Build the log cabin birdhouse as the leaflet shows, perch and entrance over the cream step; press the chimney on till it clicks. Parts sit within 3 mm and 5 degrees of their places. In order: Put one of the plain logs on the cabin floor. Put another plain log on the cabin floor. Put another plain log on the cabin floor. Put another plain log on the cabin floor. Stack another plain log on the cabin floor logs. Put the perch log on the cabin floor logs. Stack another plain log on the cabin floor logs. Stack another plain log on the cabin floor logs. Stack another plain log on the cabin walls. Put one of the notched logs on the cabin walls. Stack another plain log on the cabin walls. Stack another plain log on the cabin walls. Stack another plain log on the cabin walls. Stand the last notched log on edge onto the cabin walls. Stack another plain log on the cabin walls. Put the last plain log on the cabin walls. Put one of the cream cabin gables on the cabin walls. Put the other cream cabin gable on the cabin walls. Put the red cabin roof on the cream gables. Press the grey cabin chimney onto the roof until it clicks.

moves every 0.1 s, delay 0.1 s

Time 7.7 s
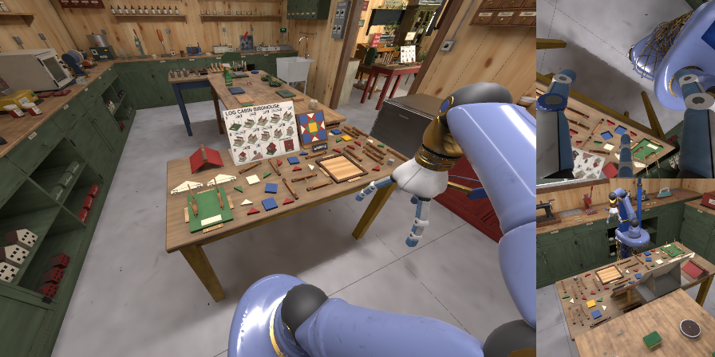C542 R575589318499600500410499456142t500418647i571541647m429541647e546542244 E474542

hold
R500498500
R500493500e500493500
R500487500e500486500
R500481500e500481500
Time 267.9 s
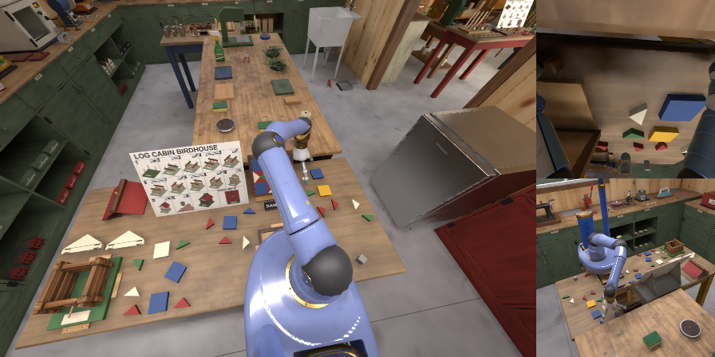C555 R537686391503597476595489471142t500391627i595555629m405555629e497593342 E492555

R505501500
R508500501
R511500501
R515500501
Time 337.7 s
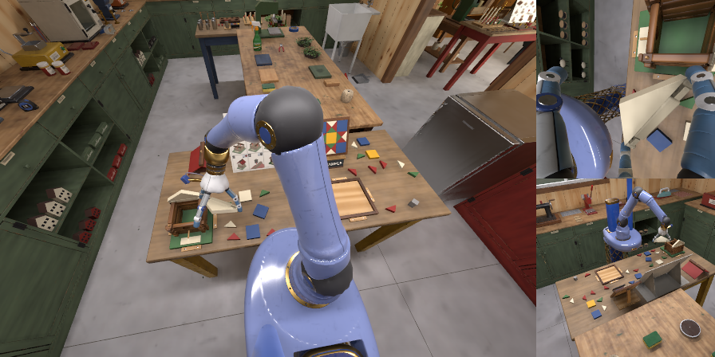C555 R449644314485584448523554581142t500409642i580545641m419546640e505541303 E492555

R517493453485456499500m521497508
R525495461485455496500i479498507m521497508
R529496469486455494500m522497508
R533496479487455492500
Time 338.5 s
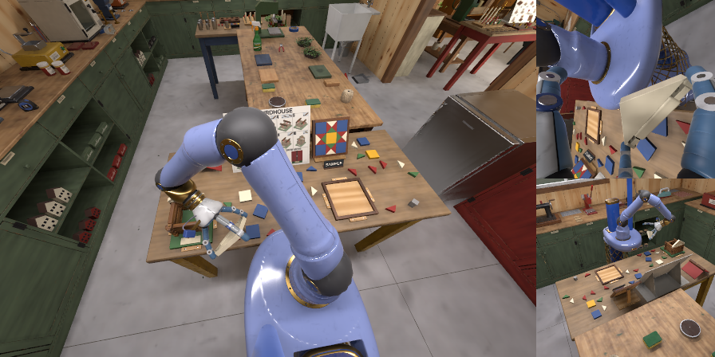C555 R474638293573556460451583527142t500409642i580546641m419546640e489549304 E492555

R511496527498454485500m524496508
R499496532500454485500m524496508
R488496534502454485500i476496508m525496508e474511477
R475496533505454486500i475496508e471506457
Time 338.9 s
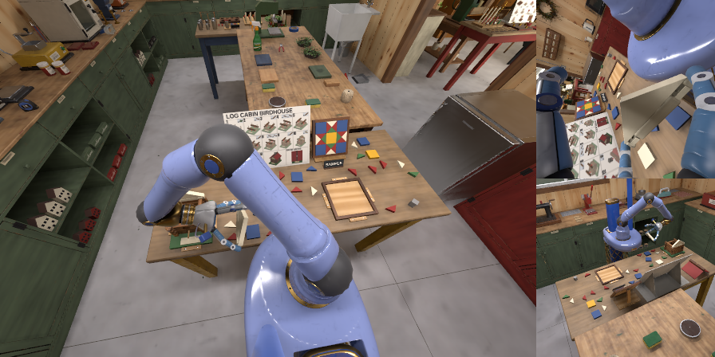C555 R477636307591537516463593494142t500409642i581546640m420546641e479555301 E492555

R464496529507454487500e473503444
R453495522509454489500e478504445
R446495515510455491500i474496509e484506458
R443496505510458493500m526496509e488507465
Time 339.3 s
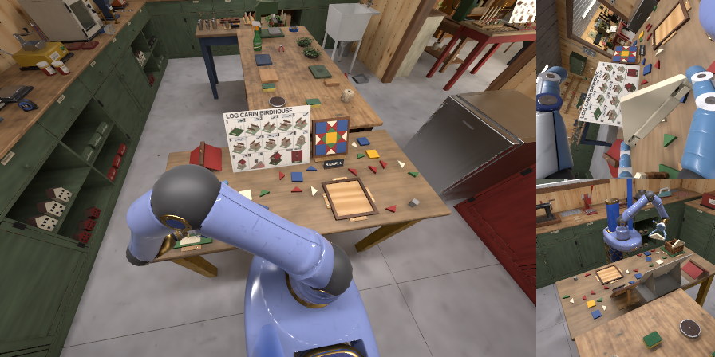C555 R459633320566518573488598488142t500409642i580546640m420546641e469557282 E492555

R442497497511460494500e490507464
R443497487511462496500i473496509e492507467
R444498480510465498500
R450505476509468499500i473496509m527496508
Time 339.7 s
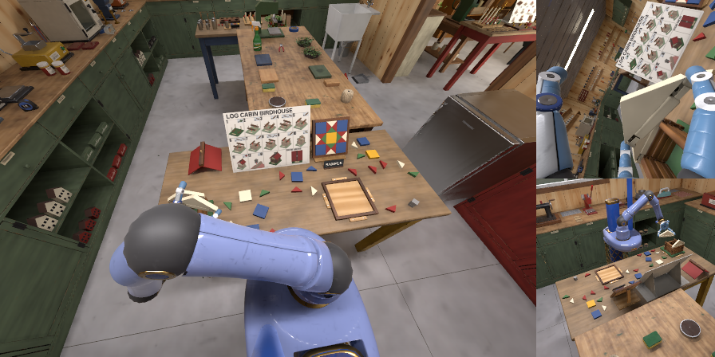C555 R433631319517501599499600499142t500409642i580546641m420546641e464560267 E492555

R457514476508472499500
R475529484505482499500i472496509
R491541494502493500500m527496508
R499535500i471495509
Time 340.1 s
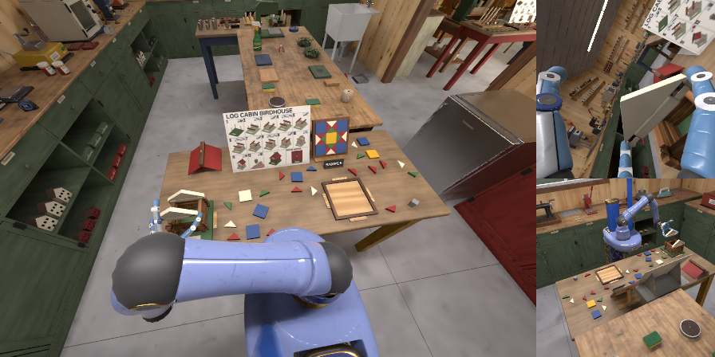C555 R417639311485491599499600509142t500409642i580546641m420545641e459568259 E492555

R501520501m528496508
R501509501
Ri470495509
hold
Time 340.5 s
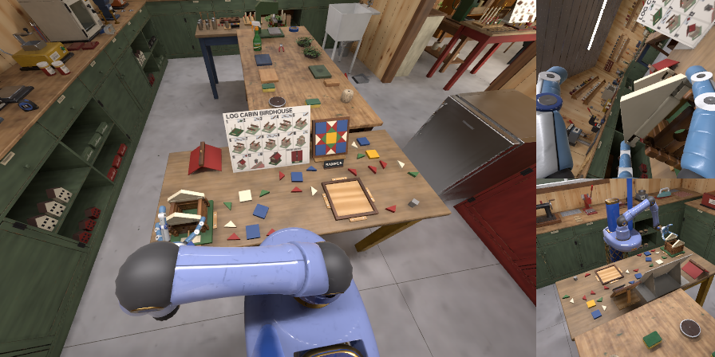C555 R417647311485491598499600509142t500409642i580546641m421545641e454577258 E492555

R501500500i469495509
hold
Rm529496509
Ri469495509
hold
Rm530495509
Ri468495509
R500500500
R500504500m531495509
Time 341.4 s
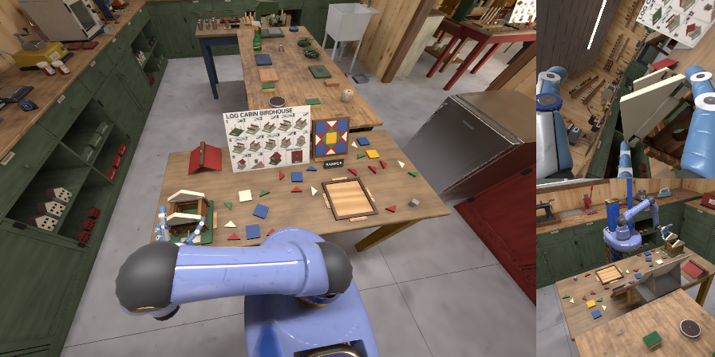C555 R417647311485491598499600509142t500409642i580546641m420546641e454577258 E492555

R500508500
R500509500
R500508500i467495509m532495509
R500508500
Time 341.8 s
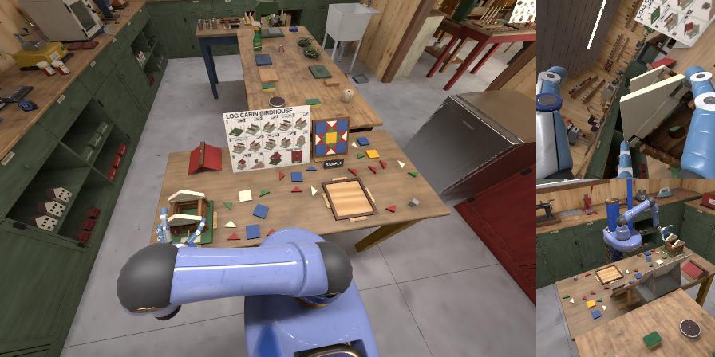C555 R417650311485491598499600509142t500409642i580546641m420546641e453579258 E492555

R500507500
R501504500
Ri466495509m533495509
hold
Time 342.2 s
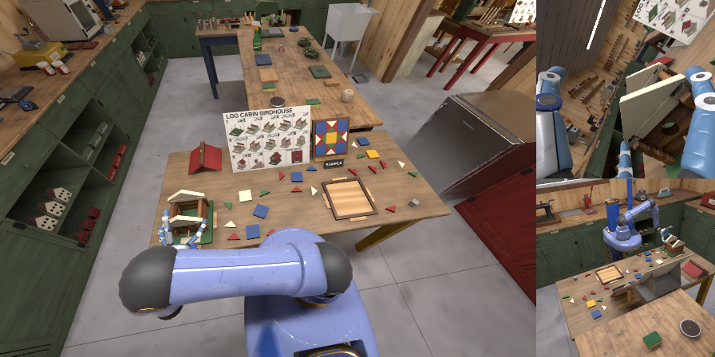C555 R417653311485491598499600509142t500409642i580545641m420546641e452582258 E492555

hold
R500500500
Rm534495510
Ri465495509
hold
Rm535495509
hold
Rt500497498i468496508m532496508
Rt500491493i474500505m525500505
Rt500488490i481504504m518504504
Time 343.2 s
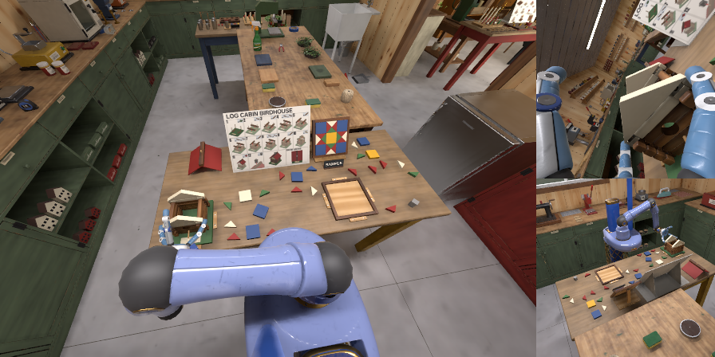C555 R417653311485491598499600509142t500407640i580545641m420546641e452582258 E492555

Ri484505503m516505503
Rt500495496i486506503m514506503
Ri489506502m512506502
Ri491506502m509506502
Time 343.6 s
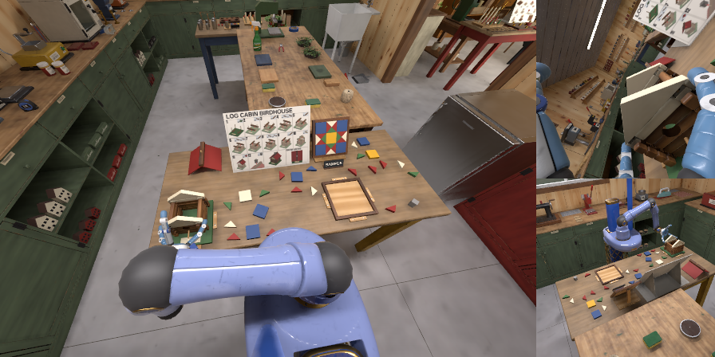C555 R417653311485491598499600509142t500396631i580548639m420548639e452582258 E492555

Ri493506501m507505501
Ri495505501m505505501
Ri496505500m504505500
Ri498505499m503505499
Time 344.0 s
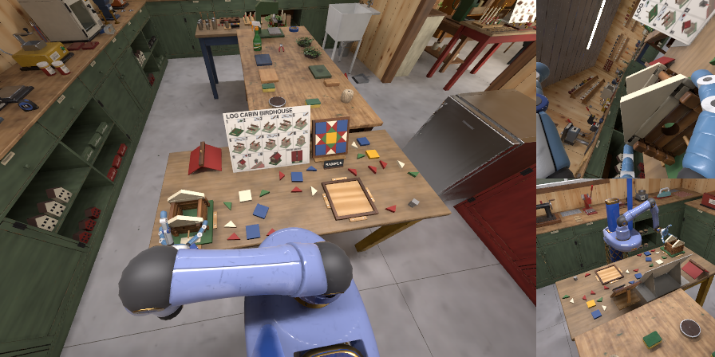C555 R417653311485491598499600509142t500396631i580554637m419554637e452582258 E492555

Ri500504498m500501499
Ri502502498m498500499
Ri503500498m496499499
Ri504499498m495499498
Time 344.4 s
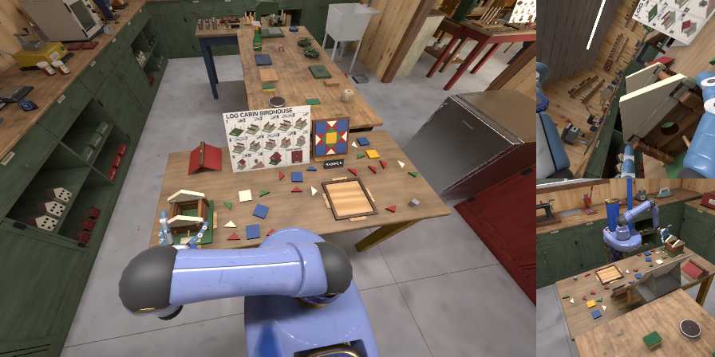C555 R417653311485491598499600509142t500396631i581557635m418556635e452582258 E492555

Ri507496498m494497498
R500498500i507496498m494497498
R500491500i505497499
R500484500
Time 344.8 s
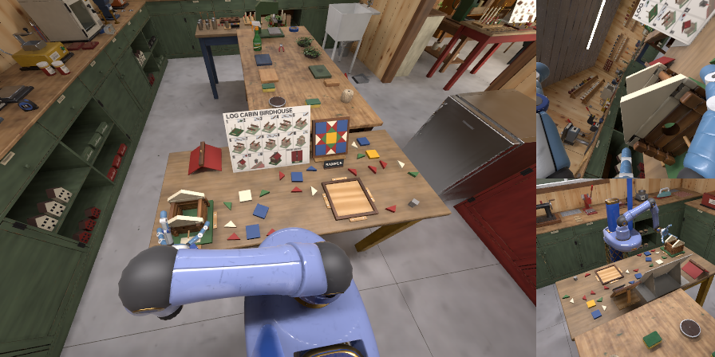C555 R417652311485491598499600509142t500396631i589553633m411552633e452582258 E492555

R501483500
R500485500
R500491500
hold
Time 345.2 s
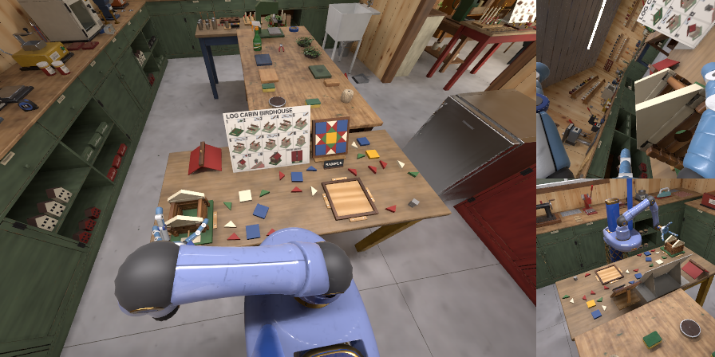C555 R417646311485492598499600508142t500396631i591553632m410552633e455576258 E492555

hold
hold
R500482500t500506505i495497503m505497503
R500466500t500512509i491494507m510495507
R501464500t500512510i490494508m510494508
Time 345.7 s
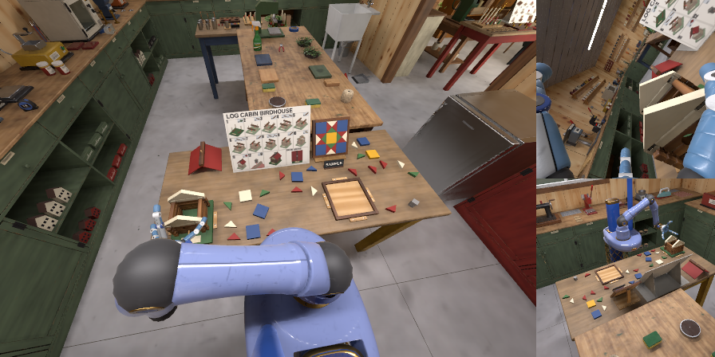C555 R417643311485491598499600509142t500397633i589552633m411551633e457573258 E492555

R501470501t500511508i491495507m509495508
R500483501t500511507i489494508m511494508
R500495500t500511504i489493506m512493506
Rt500509502i489493504m513492503
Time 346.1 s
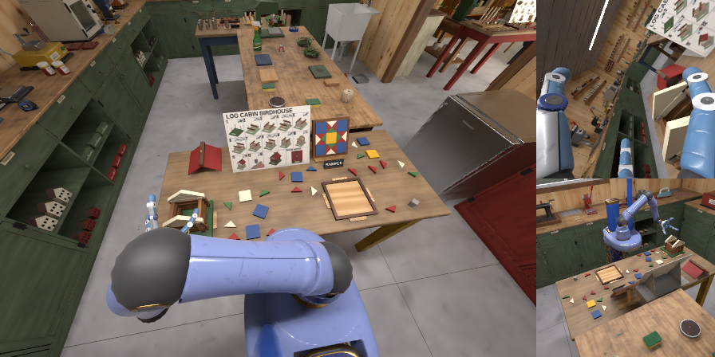C555 R417630311485492598499600508142t500415645i576544644m425544644e462563259 E492555

R500500500t500506501i490494502m510494501
Ri491495500m509495500
Rt500503500i489494500m510494500
Rt500505500i490494500m511494500 B501500500
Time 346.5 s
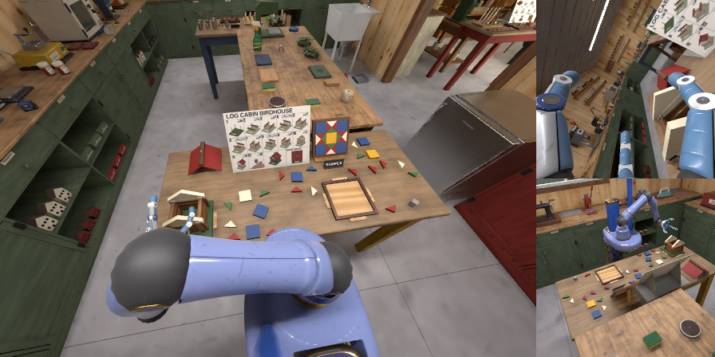C555 R417631311485491598499600509130t500423647i562536647m439535646e462563259 E492555

Rt500510500i489494500m511494500 B508502501
Rt500511500i489494500m511494500 B518504501
Rt500510500i489494500m511494500 B528506502
Rt500508499i489494500m511494500 B535508503
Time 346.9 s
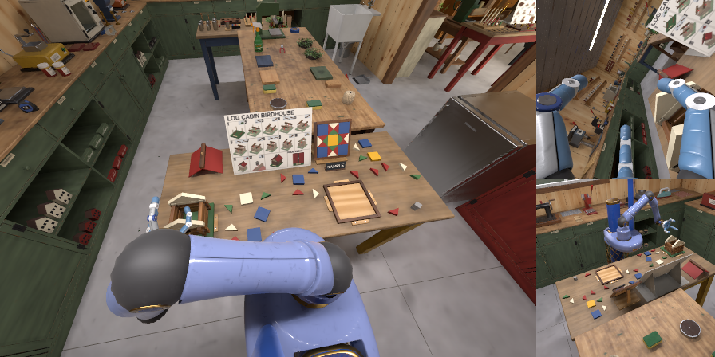C555 R417631311485491598499600509101t500435647i548528646m453527646e463563258 E492555

Rt500508500i489494500m511494500 B539509503
Rt500509500i490494500m510494500 B541509503
Rt500510500i490494500m509494500 B539509503
Rt500510500i496497500m504497500 B533508502
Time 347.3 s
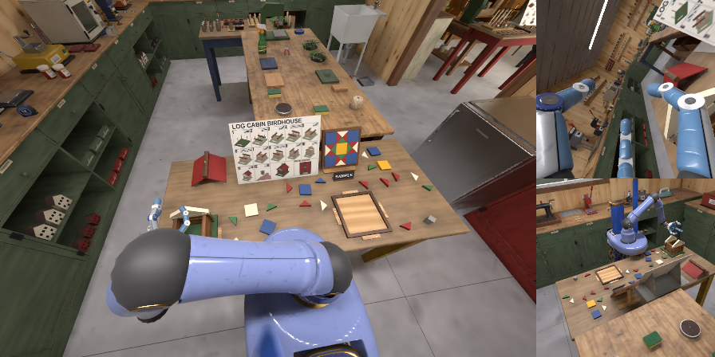C555 R417631311485491598499600509075t500446647i536521647m465520646e463563257 E492555

Rt500511500i496497500m504498500 B524506501
Rt500512500i497498500m502499500 B513503501
Rt500511500
Rt500508499i488493497m512493497
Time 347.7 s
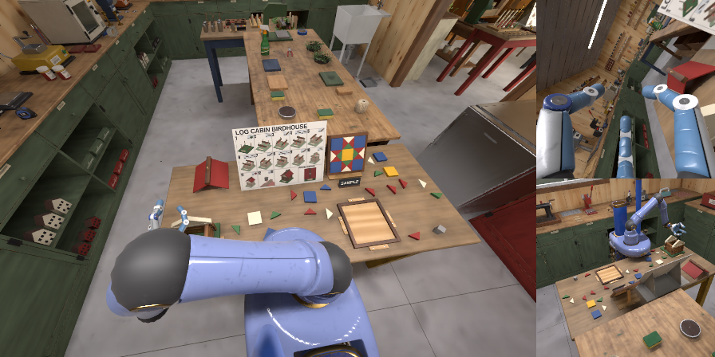C555 R417631311485491598499600508057t500460647i531517647m470517646e462563258 E492555

Rt500502500i499500500m501500500
Rt500501500
Ri505503501m495503501
hold
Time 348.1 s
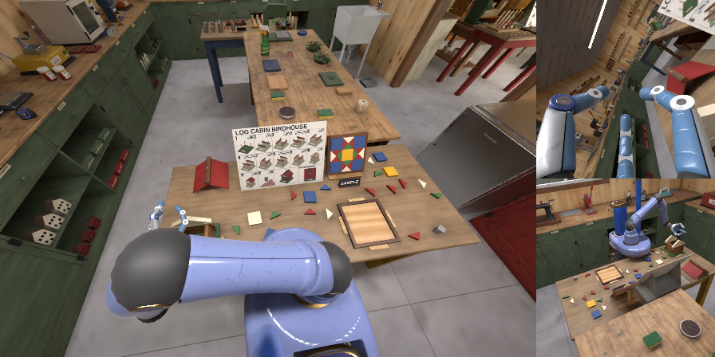C555 R417631311485491598499600509051t500465646i528516646m472516646e462563259 E492555

hold
R503500501500501500500
R516499505497507500500
R531499511494515500500
R545500516492522500500
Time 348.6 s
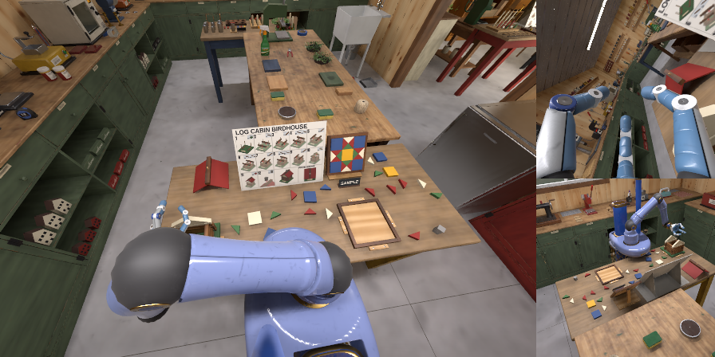C555 R420630312489493599499600507053t500465646i529517646m471517646e463562260 E492555

R554501517491527501500
R559501512490530502500
R562501504489533503500
R561501494488535505500
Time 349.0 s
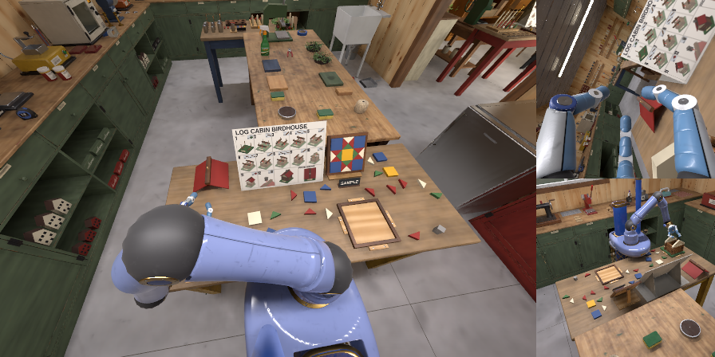C555 R443631318525506597498600495053t500465646i530517646m471517646e467557266 E492555

R558502486488538507500
R555502477489541509500
R547502468489544511500
R534502458490546513500
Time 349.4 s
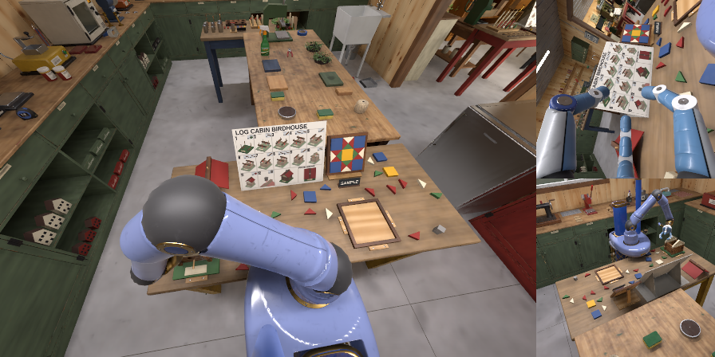C555 R470632311569525568481597484053t500465646i530517646m471517646e474550273 E492555

R520501454493547515500
R503501454495548516500
R487502457498548516500
R470502464501548516500
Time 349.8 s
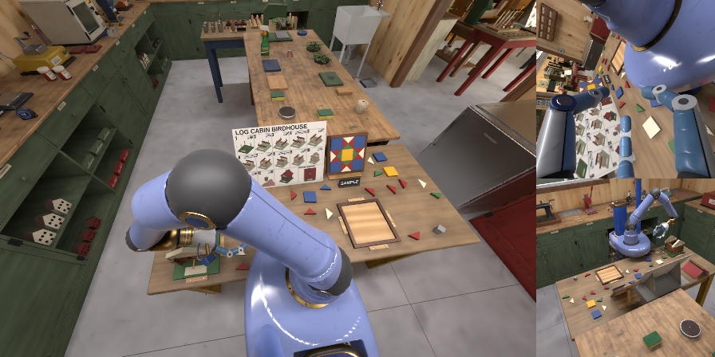C555 R480634290588547510453588497053t500465646i530517646m471517646e481545279 E492555

R457502473503548517500
R448501487506547516500
R442501499508546514500
R440502512509544511500
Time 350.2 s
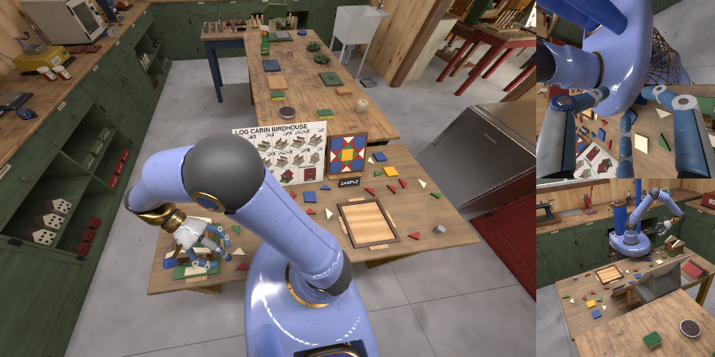C555 R462635277562567460445574539053t500465646i530517646m471517646e484544283 E492555

R443502523510541509500e499502506
R447502533511538508500
R452501540512536506500
R459501547512534504500
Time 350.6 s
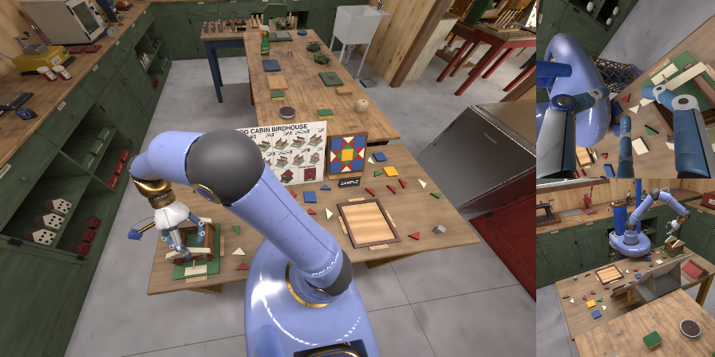C555 R436637285522581445472559576053t500465646i530517646m471517646e484545286 E492555

R464502552512533503500
R468502555512532501500
R473503557511531500500
R480507559511531499500
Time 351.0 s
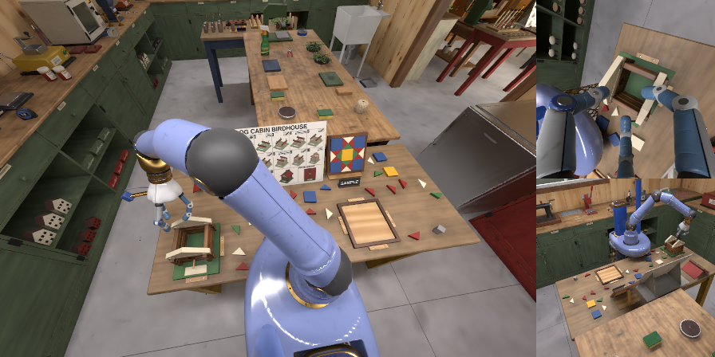C555 R419638307496590456512544589053t500465646i530517646m471517646e481548291 E492555

R487512561511530497500
R493516562510529496500
R498518561509529495500e485520511
R503518561509529494500
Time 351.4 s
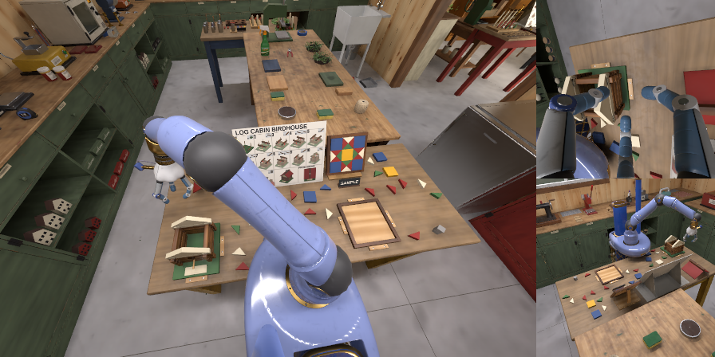C555 R413643334485595474552530580053t500465646i530517646m471517646e476555296 E492555

R507519561509529493500
R512520560508529492500
R517520558507530492500
R519519553506529492500
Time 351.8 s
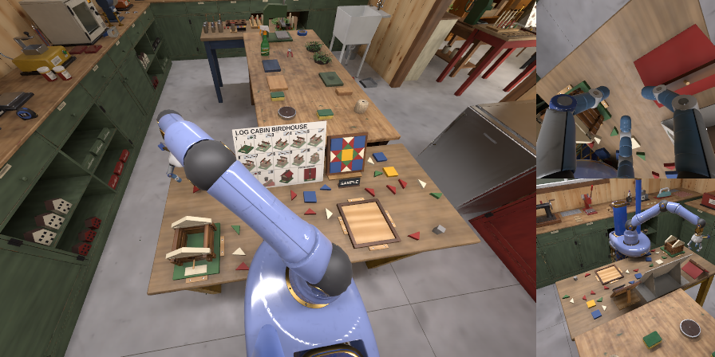C555 R415650357488599489581517557053t500465646i530517646m471517646e470567304 E492555

R520517547505526492500
R515512533503518494500
R509507519502510496500
R504503508502505498500
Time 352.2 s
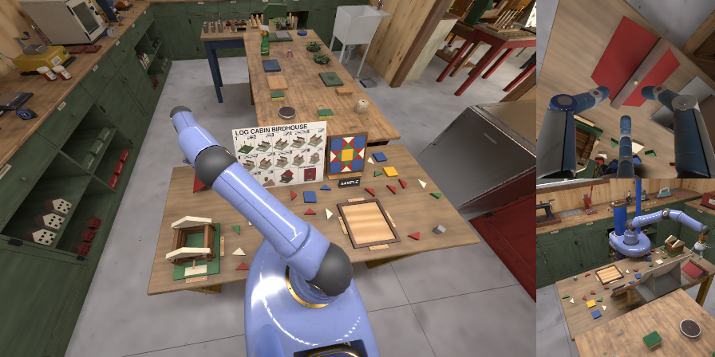C555 R423658380498600499598502519053t500465646i530517646m471517646e469580314 E492555

R502501503
hold
R500500501500500500500
hold
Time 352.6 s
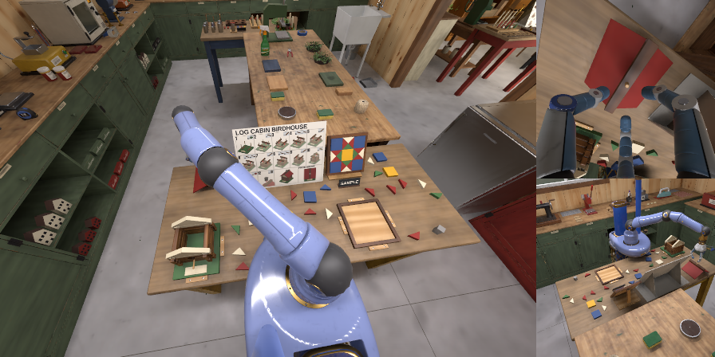C555 R425659382500600500599500515053t500465646i530517646m471517646e468582315 E492555

hold
hold
R501511503500501500500
R502523506
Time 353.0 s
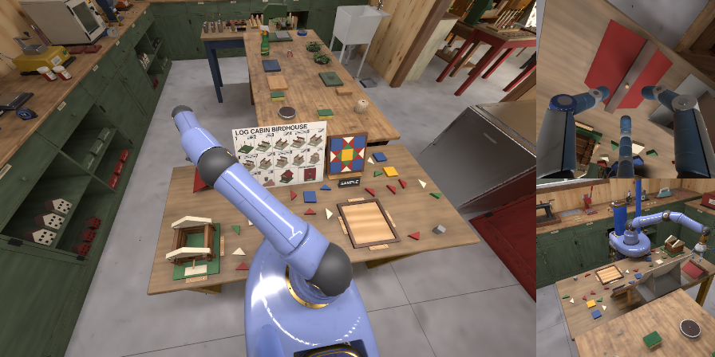C555 R424659382500600500599500515053t500465646i530517646m471517646e468583315 E492555

R501526506500501500500
R500523504
R501519501
R501516501
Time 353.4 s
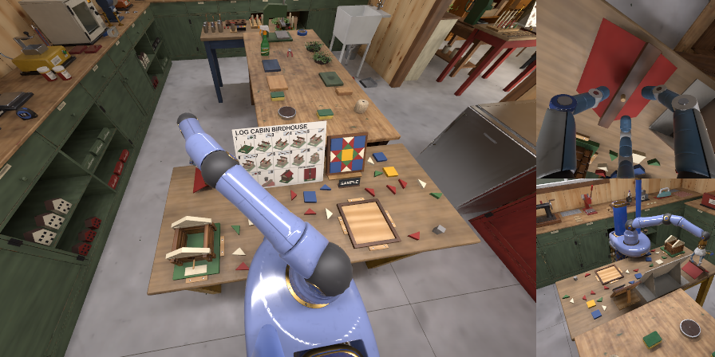C555 R425669385501600500599499513053t500465646i530517646m471517646e468589318 E492555

R500510500
hold
hold
hold
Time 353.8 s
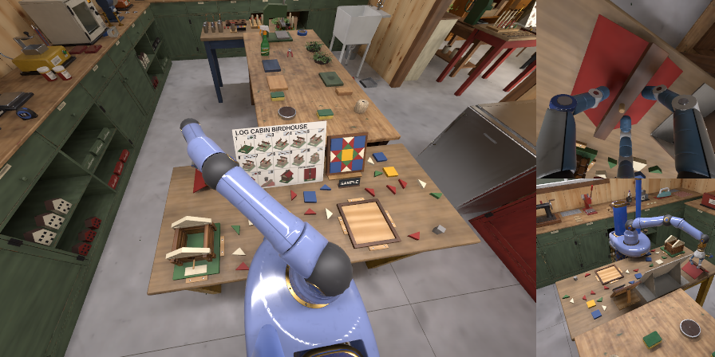C555 R425674385500600500599500513053t500465646i530517646m471517646e468591318 E492555

hold
Rt500502500i498499500m502499500
Rt500508500i493496500m507496500
Rt500512500i490494500m510494500
Rt500512500i490494500m510494500
Rt500512500i490494500m510494500
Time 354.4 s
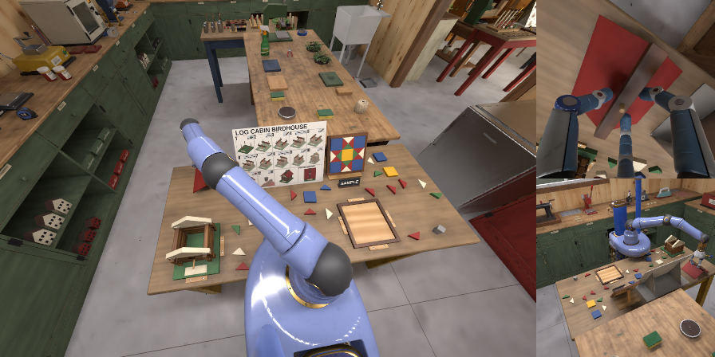C555 R425674385500600500599500513039t500473647i524514647m476514646e468591318 E492555

Rt500505498i494496497m506496497
Rt500516491i481488488m519488488
Rt500527483i471481476m529481476
Rt500530481i473480477m527480477
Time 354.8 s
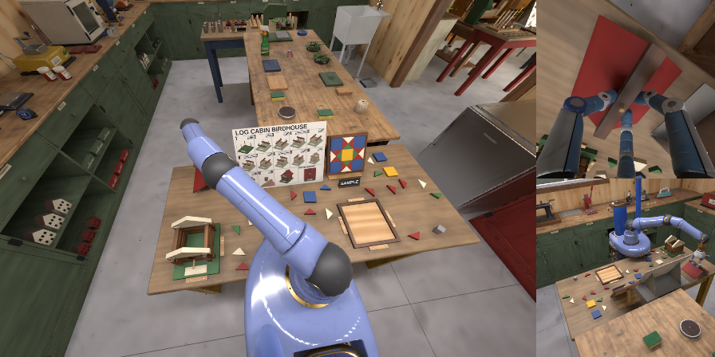C555 R425674385500600500599500513023t500478647i514511645m486511645e468591318 E492555

Rt500533480i482479484m517479484
Ri484478485m515478485
Rt500531481i485478485
Ri485477484
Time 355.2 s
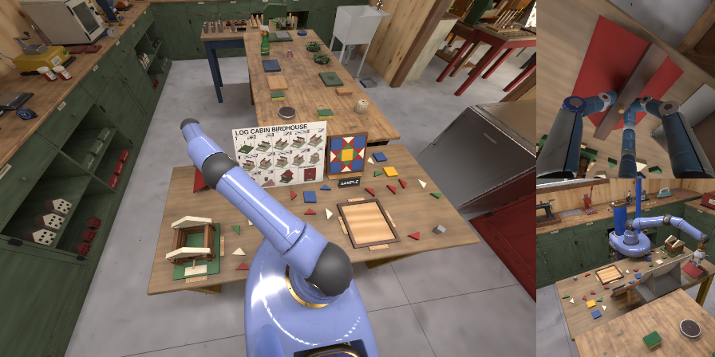C555 R425674385500600500599500513014t500479646i506510641m494510641e468591318 E492555

R500497499i486477485m514477485
R500483497500497500500
R501468493500492500500i487476485m512477485
R501460481500477500500
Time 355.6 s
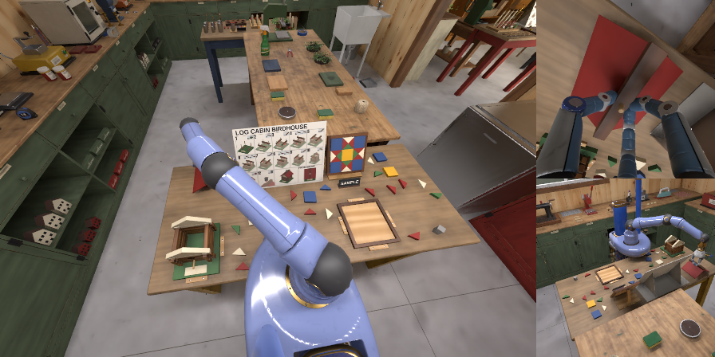C555 R425673384500600500599500514014t500478646i506510641m495510641e468589318 E492555

R501459469500462500500t500533480i488476486m511476486
R501460463500455500500e506455469
R501460462500453499500t500533479i490476486m510476486
R500461462500452499500i491476487m509476487
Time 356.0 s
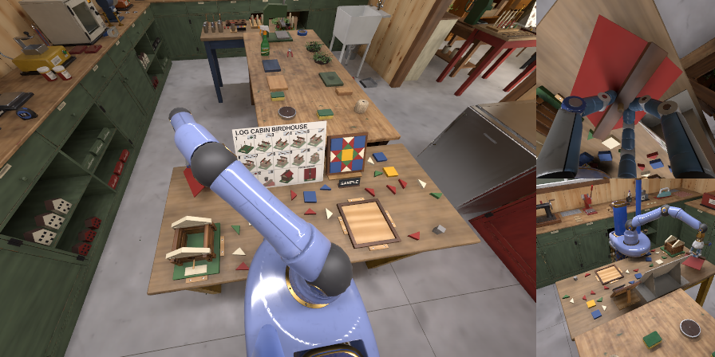C555 R425654373499600501580500559014t500478646i506509642m494509641e470570307 E492555

R501461462499453499500
R501460461499452499500i492475488m508476488
R501461461500452499500
R501466461500453499500t500534478i494475488m506475488
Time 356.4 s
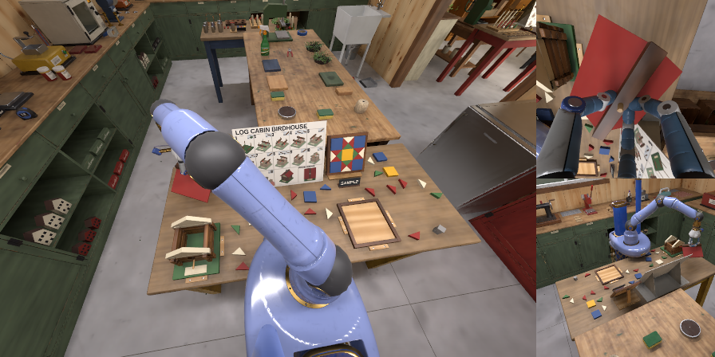C555 R426637356499600500522500598013t500477646i506509642m494509641e477554296 E492555

R501473462499453499500
R500484462499453499500t500535478i495475488m505475489
R500493462500453499500
R500499461500452499500
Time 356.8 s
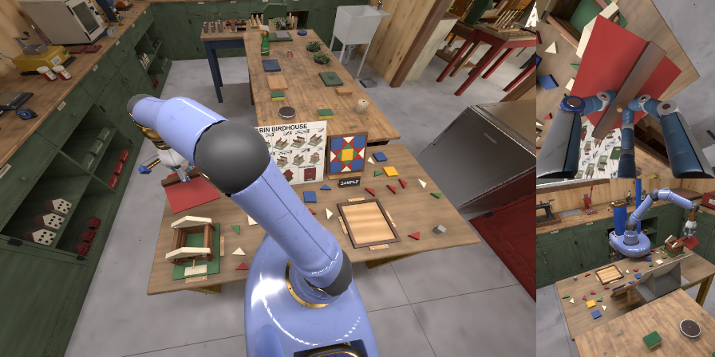C555 R426626342499600500461499592013t500477646i506508642m494508642e487544289 E492555

R501502462499453499500
R501503462499453499500
R500504463500454499500
R500510467500459499500
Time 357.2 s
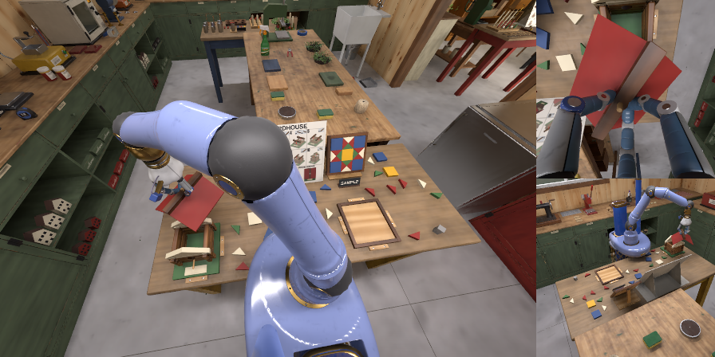C555 R426627323500600500407500536013t500476646i506508642m494508642e493539284 E492555

R500516473499466500500e501497493
R500516484499480500500t500536477i496475489m504476489
R500513494500493500500
R500508499
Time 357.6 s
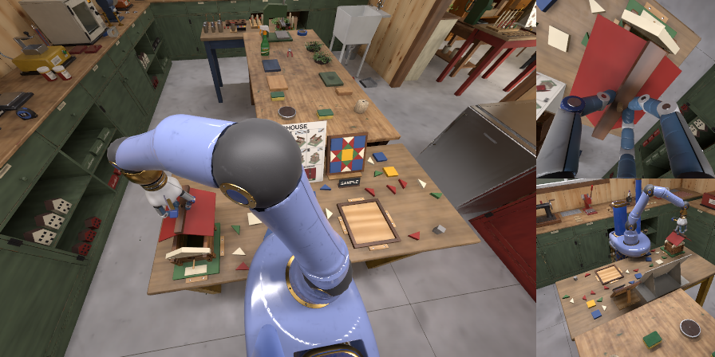C555 R426633312500600500401500487013t500476646i506508642m494508642e494538281 E492555

hold
R501500500
hold
hold
hold
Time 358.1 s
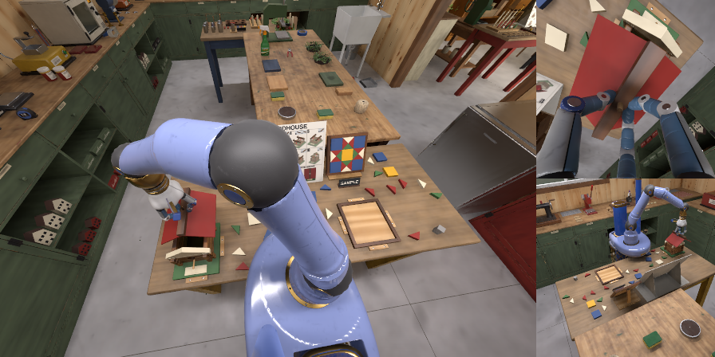C555 R426635312500600500401500486013t500476646i506508642m494508642e494538281 E492555

Rt500536476m504476490
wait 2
R499503486501500500500
R497506471503500500500
R497507466504500501500
R498508471503500501500t500537475i497476490m503476490
